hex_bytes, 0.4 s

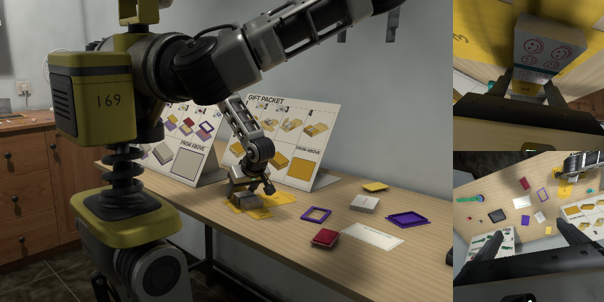R 306 -9 894, 0 100 0, -62 0 79, 110. L 38 442 1110, -25 80 55, -91 0 -41, 65. Base. Camera 461, 0 27 96, 100 1 0

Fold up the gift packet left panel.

80080080080080080000080F8047F080560B8196E3800800800
